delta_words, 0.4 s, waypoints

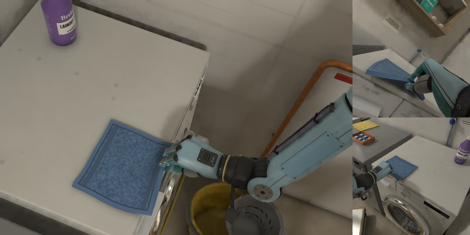R 58 856 387, -60 77 22, -72 -64 27, 0, tips 15 36 126, 17 53 126, 6 45 63, -10 43 56, -22 42 51. Camera 1754, 9 85 51, 100 -10 0

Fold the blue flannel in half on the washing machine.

R left 22 up 26 away 8 tipnear 7 tipright 19 open 1t501517494i503485494m500500500r500500500l501499501
